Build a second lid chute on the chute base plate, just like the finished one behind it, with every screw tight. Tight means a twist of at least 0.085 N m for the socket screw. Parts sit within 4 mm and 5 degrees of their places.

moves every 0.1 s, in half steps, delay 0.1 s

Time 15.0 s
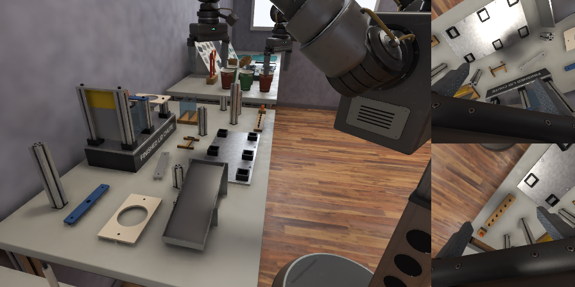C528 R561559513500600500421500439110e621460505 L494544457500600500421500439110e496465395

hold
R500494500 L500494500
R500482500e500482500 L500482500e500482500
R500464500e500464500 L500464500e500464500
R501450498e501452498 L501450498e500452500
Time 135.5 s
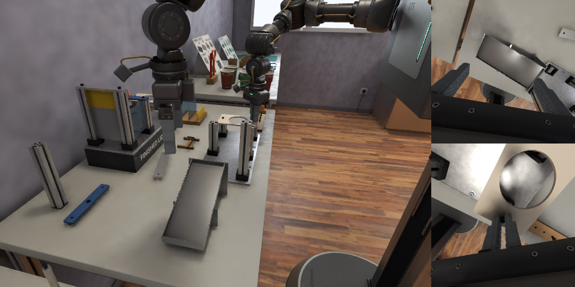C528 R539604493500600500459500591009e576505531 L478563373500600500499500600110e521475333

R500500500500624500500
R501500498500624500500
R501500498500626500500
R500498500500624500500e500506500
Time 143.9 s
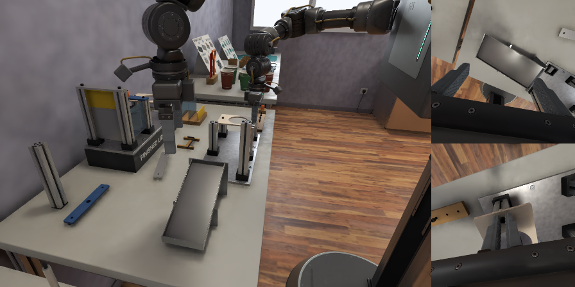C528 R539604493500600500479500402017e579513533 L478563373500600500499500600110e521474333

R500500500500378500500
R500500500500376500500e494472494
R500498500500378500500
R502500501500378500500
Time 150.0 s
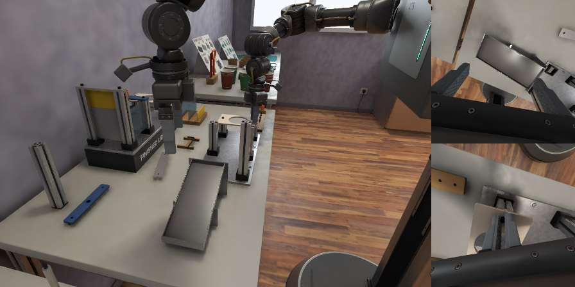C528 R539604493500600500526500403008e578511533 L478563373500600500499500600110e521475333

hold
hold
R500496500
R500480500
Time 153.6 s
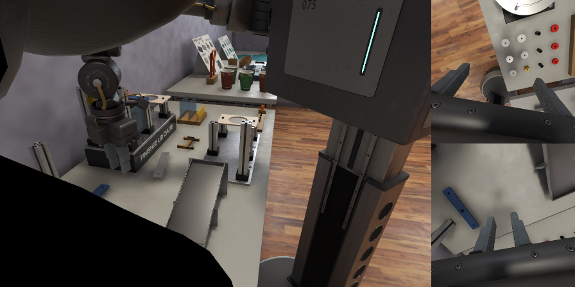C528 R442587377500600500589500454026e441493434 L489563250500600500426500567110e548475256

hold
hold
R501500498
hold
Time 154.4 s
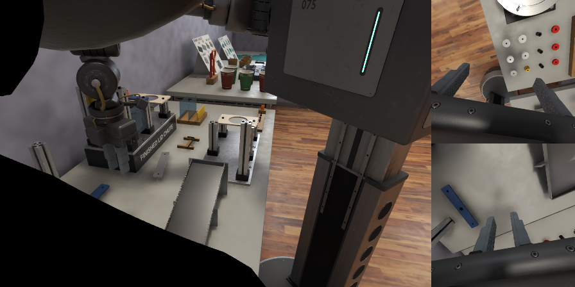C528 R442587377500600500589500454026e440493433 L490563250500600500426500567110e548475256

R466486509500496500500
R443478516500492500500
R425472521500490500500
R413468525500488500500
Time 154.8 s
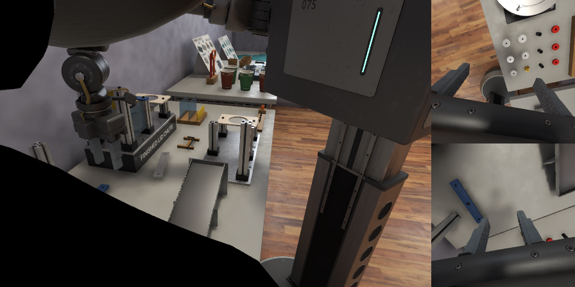C528 R434583379500600500591500458055e440491435 L490563250500600500426500567110e548475256

R408466525500486500500
R407466524500486500500
R404468524502488501500
R401474525501488503500e505484477
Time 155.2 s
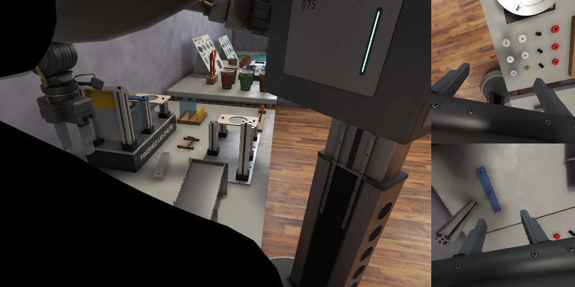C528 R415577385501600500594499467058e440488437 L490563251500600500426500567110e548475256

R403480526499486502500e505490465
R408490525499486502500
R418496521502488501500
R438500515502492501500
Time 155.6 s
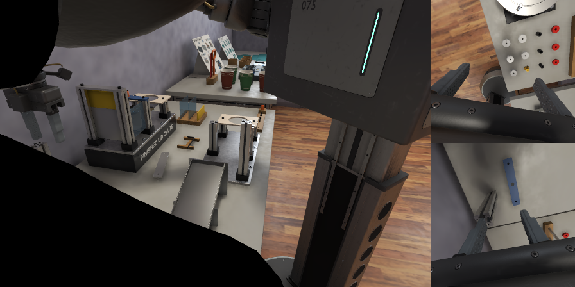C528 R396573390501600500597499476058e441486430 L490563251500600500426500567110e548475256

R461502509501494503500
R482504505
R496502502
hold
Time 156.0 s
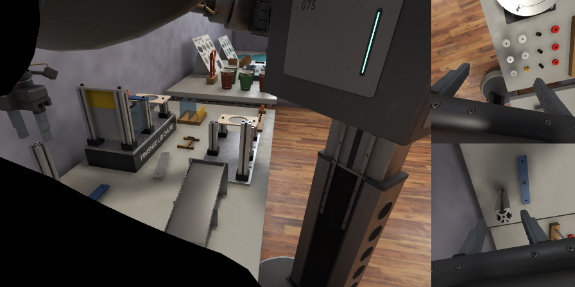C528 R388573392500600500598500479058e442490422 L490563250500600500426500567110e548475256

R500500500
hold
R501504498
R500516496499502497500
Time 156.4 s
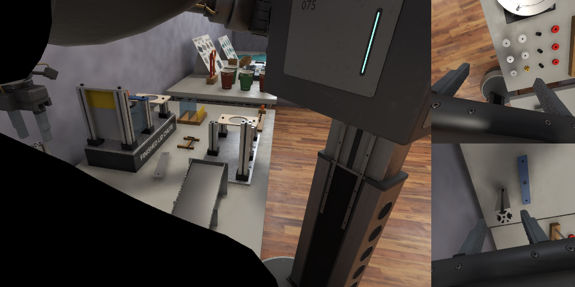C528 R388573392499600500598501479058e442490422 L490563251500600500426500567110e548475256

R499532494499504497500
R499548494
R499554497
R500548500
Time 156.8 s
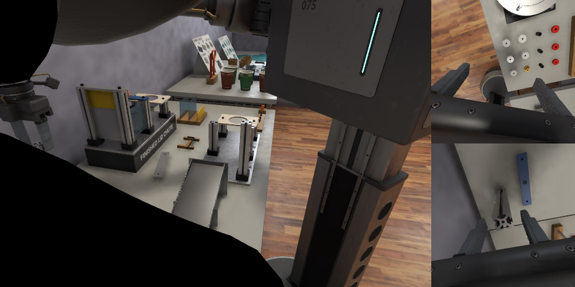C528 R388581391501600500597499478058e442495419 L490563251500600500426500567110e548475256

R499536502
R502520501
hold
R500500500
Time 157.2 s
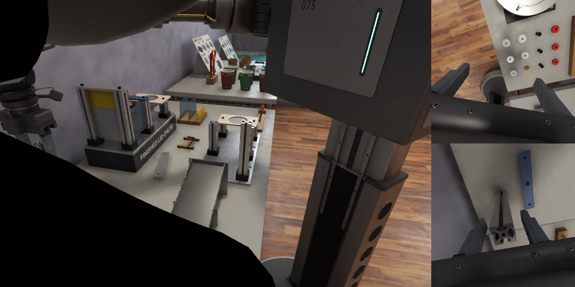C528 R388587391501600500597499478058e442500419 L490563251500600500426500567110e548475256

R500500500500500500460
R500500500500500500460
R500500500500500500460
R500500500500500500461
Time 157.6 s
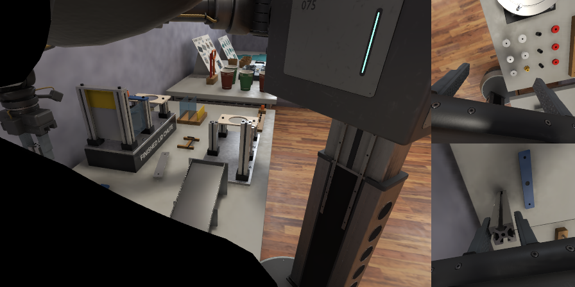C528 R388587391501600500597499478032e442500419 L490563251500600500426500567110e548475256

hold
hold
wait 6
R502484501
R503464499
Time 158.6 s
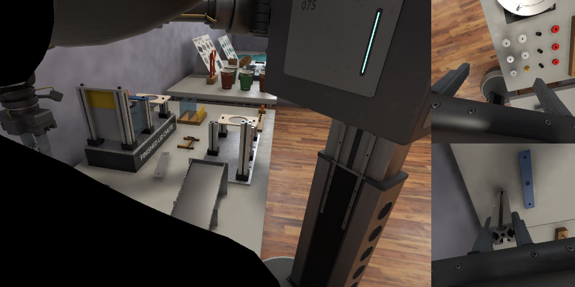C528 R388587391501600500597499478030e442500419 L490563251500600500426500567110e548475256

R508438495
R518420490
R531412482
R543412477
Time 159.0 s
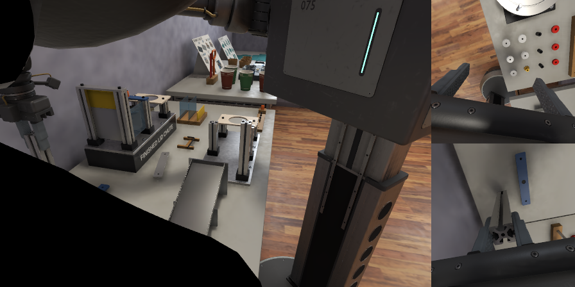C528 R390577390501600500597499478030e442492421 L490563251500600500426500567110e548475256

R549416472500500500500
R552418471e514432516
R553420469e521424508
R553420472e524428503
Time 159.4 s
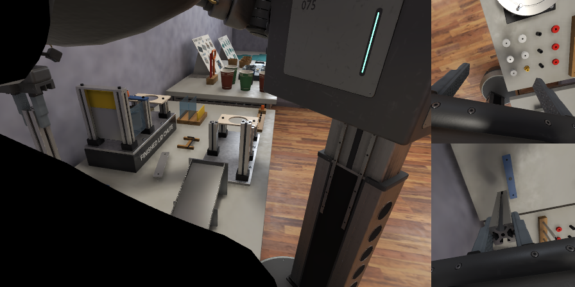C528 R399559384500600500597500478030e444479426 L490563251500600500426500567110e548475256

R552424471e527434498
R544432476e527444496
R531448482e520458494
R521468490e515472495
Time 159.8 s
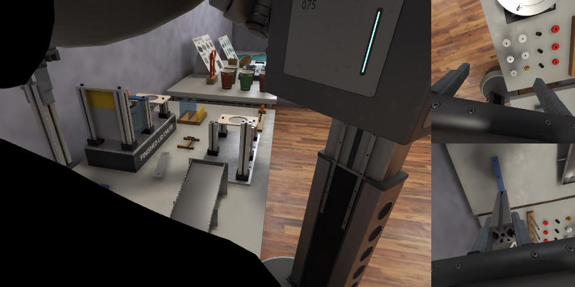C528 R409544379500600500597500478030e449465426 L490563251500600500426500567110e548475256

R510484495e508484498
Re504494498
hold
hold
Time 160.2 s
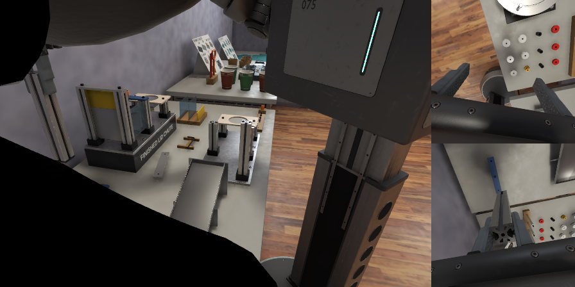C528 R412540377501600500597499478030e451461425 L490563251500600500426500567110e548475256

B499500501
B493500507
B481500519
R503496502 B467499538
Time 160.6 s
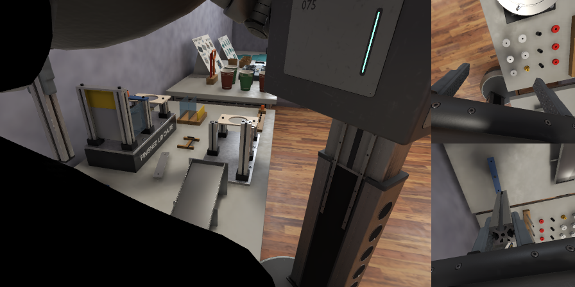C528 R412540378501600500597499477030e452461426 L490564251501600500426500567110e549475257

R511492502 L512494503 B454497558
L522492500 B445495569
R523488498 B439494572
L514496504 B436494572
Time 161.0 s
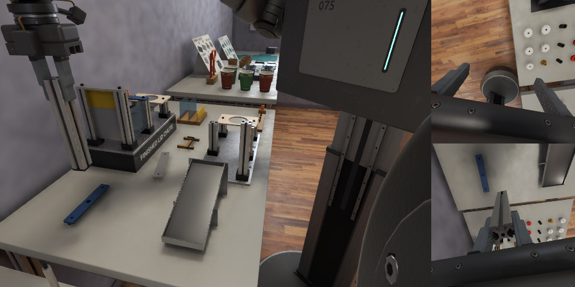C528 R429541368501600500599499488030e464461421 L520564251501600500419501558110e580474263

B437494568
B442494560
R487506501 B451495550
B462496537
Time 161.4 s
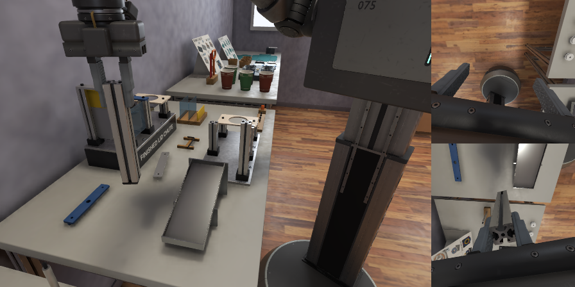C528 R460539355500600500600500507030e483461412 L572563257500600500409500542110e626475279

R498498499 L498502496 B476497522
L495502497
R490504501 L488502500 B498497492
B502497481
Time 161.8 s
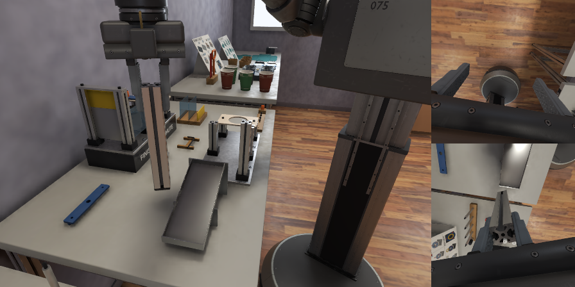C528 R474539352500600500599500515030e491461410 L593563263499600500406499535110e644475289

B503497470
R500498504 L498498503 B504497461
B504497451
R501496506 B504497443
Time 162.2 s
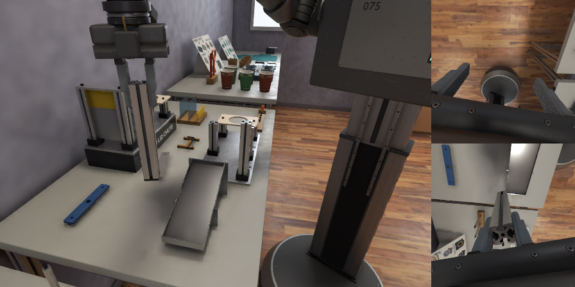C528 R465540363501600500600499507030e489461421 L576563265500600500409500542110e631475287

B505497435
L494500501 B506497428
R498500503 B506497424
B506497423
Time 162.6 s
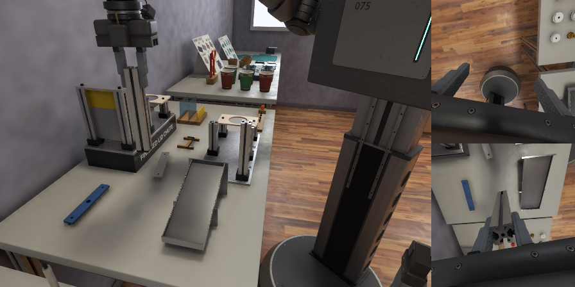C528 R454540393501600500599500487030e488461445 L544563275500600500419500559110e602475287

B506497420
B505497421
B505497423
B505496425
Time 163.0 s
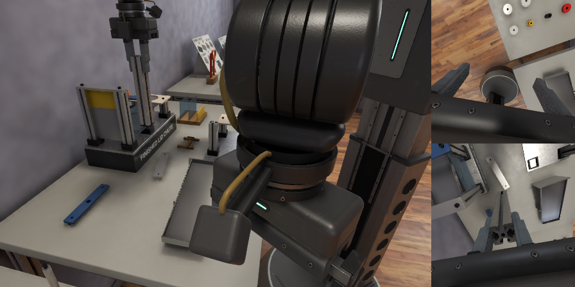C528 R448540432501600500594499465030e493461474 L508563296501600500435500576110e567475294

B504496432
B503496440
B503496447
R502496497 B502496456
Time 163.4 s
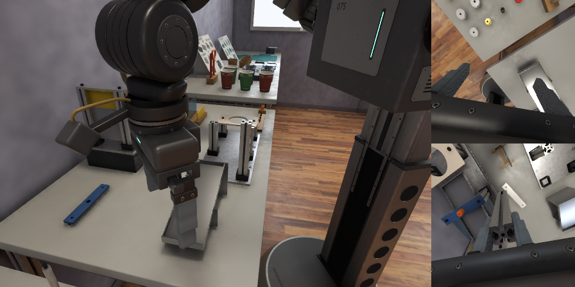C528 R449540466501600500585499447030e502461498 L481563320501600500452500588110e539475306

L502500497 B500496467
R500498496 B499496477
L503500495 B498496486
R502496494 L505498496
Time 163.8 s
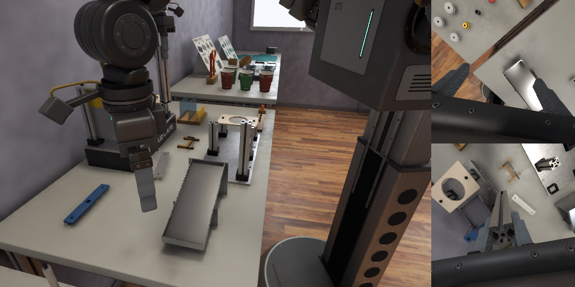C528 R452540481501600500579499439030e508461508 L470563334501600500461500592110e526475314

hold
hold
hold
L499500502
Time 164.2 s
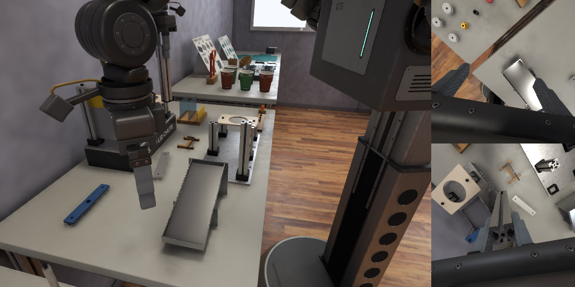C528 R453539482500600500578500438030e509461509 L470563334500600500461500592110e525475314

R502500501
hold
hold
hold
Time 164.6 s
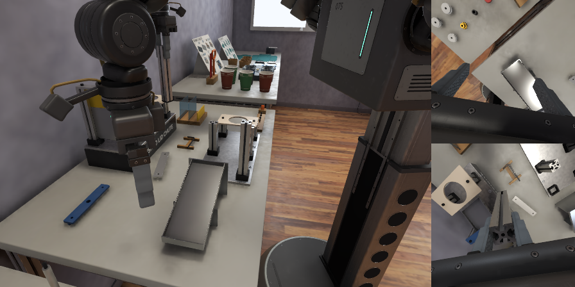C528 R454540483501600500578499438030e509461509 L470563335500600500462500592110e525475315

hold
R510508488500496500500 B500500500
R521518471500492500500
R536532451500488500500
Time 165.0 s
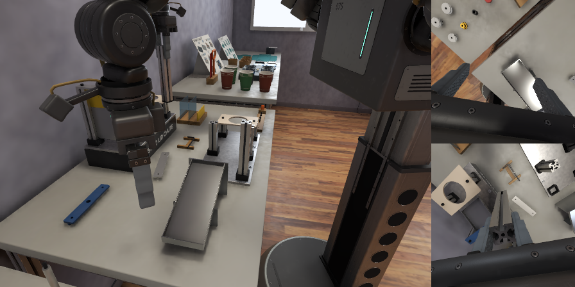C528 R454540482500600500579500439030e509461509 L469563335500600500462500592110e525475315

R546542435500486500500
R555548424500484500500
R558550420498482499500
R558552420498480499500e486520474
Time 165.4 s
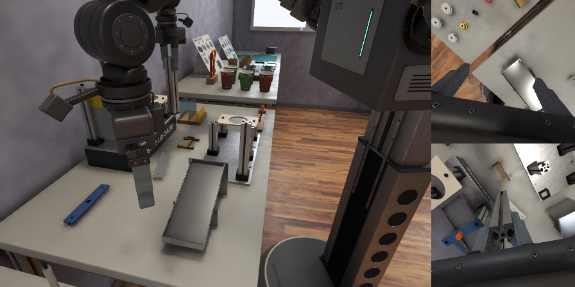C528 R463549469500600501585500447030e508465509 L470563335500600500461500592110e525475314

R558554420498480499500e484522466
R558554420500482500500e484524459
R558552420500482500500e483526452
R558552420500480500500e483528444
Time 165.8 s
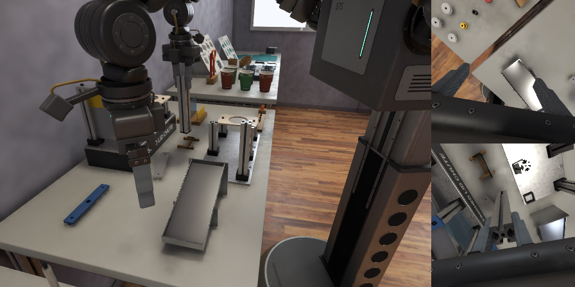C528 R475560453500600500591500459030e504470503 L470563335500600500462500592110e525475315

R557552422498480499500e484532440
R552548429498484499500e487530442
R545542441500486500500
R530534460500490500500
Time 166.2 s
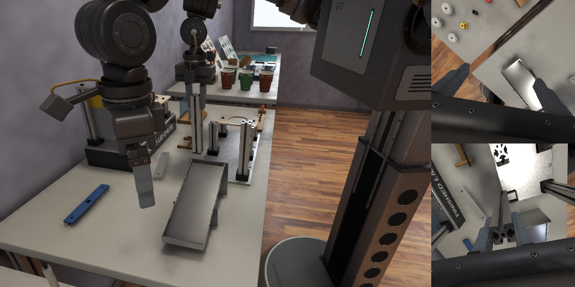C528 R486571437500600500596500471030e501476491 L470563335500600500462500592110e525475315

R516526479
R506514494
hold
hold
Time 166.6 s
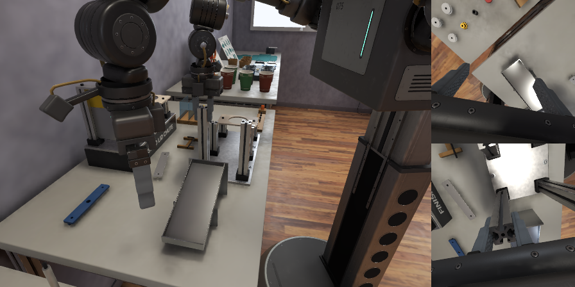C528 R490577431500600500597500475030e500480485 L470563335500600500462500592110e525475315

hold
R501506498500498500500
R500516496
R500522496
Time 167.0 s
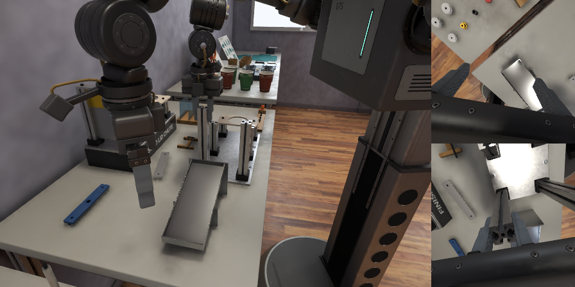C528 R490577431500600500597500476030e500480485 L470563335500600500462500592110e525475314

R501522498
R502520501
R500518500
R500516500
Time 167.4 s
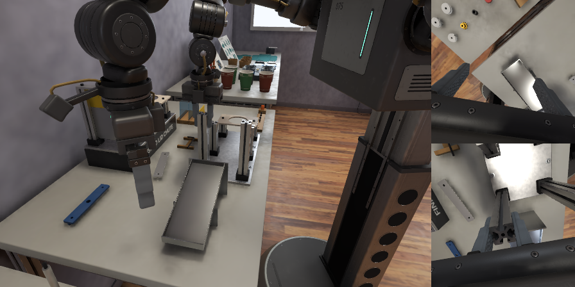C528 R490582431500600500597500476030e499484484 L470563335500600500462500592110e525475314

R501514498
R500508500
hold
hold
